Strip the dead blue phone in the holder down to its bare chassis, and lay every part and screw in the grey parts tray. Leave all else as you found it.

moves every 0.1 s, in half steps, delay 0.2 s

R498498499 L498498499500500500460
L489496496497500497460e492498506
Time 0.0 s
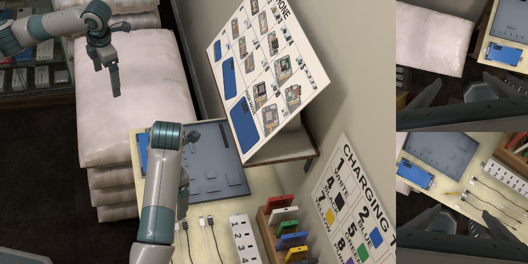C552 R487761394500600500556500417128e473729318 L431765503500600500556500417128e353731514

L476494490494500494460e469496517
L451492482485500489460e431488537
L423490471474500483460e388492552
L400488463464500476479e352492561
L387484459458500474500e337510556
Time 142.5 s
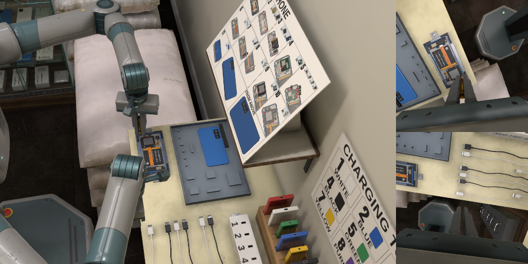C552 R466782385500600500523500403008e446723303 L459795474500600500400500495010e425735551

L497502501500344500500
L497502501498344499500e497510501
L498502499498344499500
L497502501498344499500
L497502501498344499500
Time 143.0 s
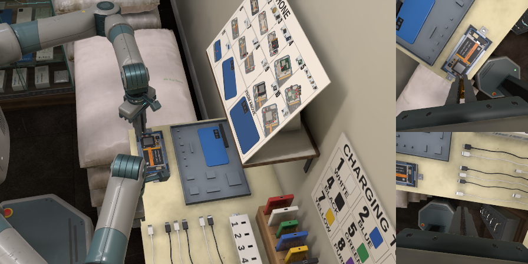C552 R466782385500600500523500403008e446723303 L459795474500600501454501411010e425737551

L497502501498344499500
L497502501498344499500e497512501
L498502499498344499500
L496502499498344499500
L496502501498344499500
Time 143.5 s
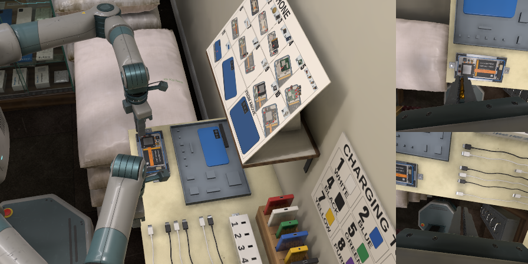C552 R466782385500600500523500403008e446723303 L460795475501600500554500416010e425739551

L496502501498352499500
L496502501499390502500
L497498501500436500500
hold
hold
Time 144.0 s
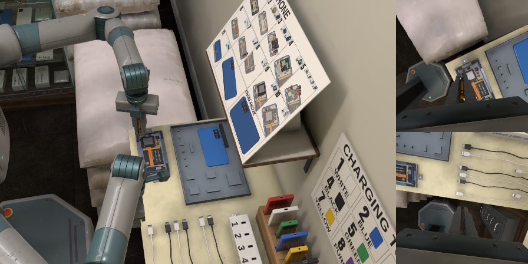C552 R466782385500600500523500403008e446723302 L459795474501600500600499492010e425741551

hold
hold
L497496501e502490501
L497494501500508500500e502490501
L497492503500546500500
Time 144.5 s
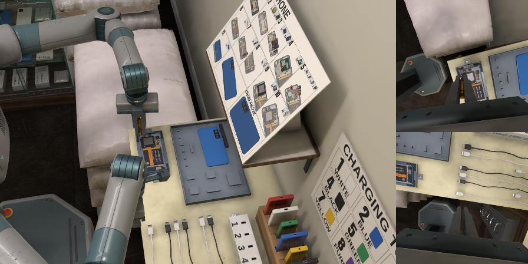C552 R466782385500600500523500403008e446723302 L459795474500600500599500511010e425742551

L497494501500592500500
L497496501500626500500
L499498502500644500500
L499498502500650500500
L499498502500652500500
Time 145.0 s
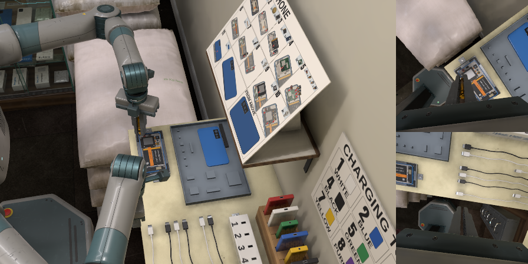C552 R466782385500600500523500403008e446723303 L459794474501600500593500464010e425740551

L497500501500654500500e503486499
L496500501500654500500
L496498501500654500500
L496498501500654500500
L498498499500654500500
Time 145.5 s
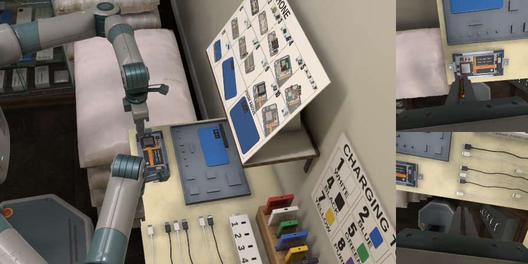C552 R466782385500600500523500403008e446723303 L459795474500600500517500401010e425738552

L498500499500654500500
L498498499501654498500e503488497
L497498501501654498500
L496498501501654498500
L496498501500654500500
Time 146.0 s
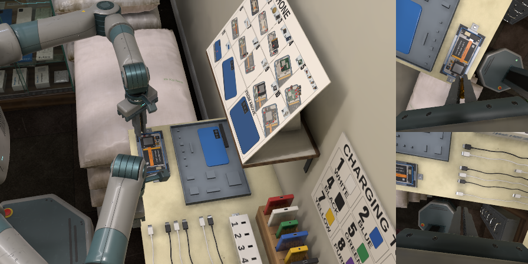C552 R466782385500600500523500403008e446723303 L459795474500600500423500436010e425736551

L497498501500654500500
L497498501500654500500
L497498501501654498500e500492500
L497498501501654498500
L497498503500654500500
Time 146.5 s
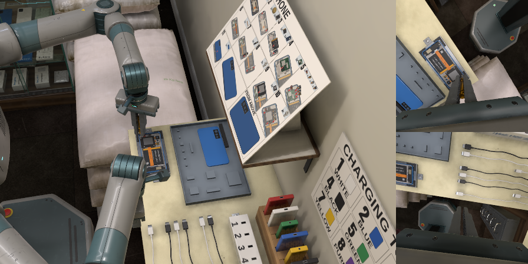C552 R466782385500600500523500403008e446723303 L459794474500600500406500534010e425735552

L497500503500654500500
L497500501500654500500
L497500501500654500500
L497498501500654500500e499494502
L497498501500654500500
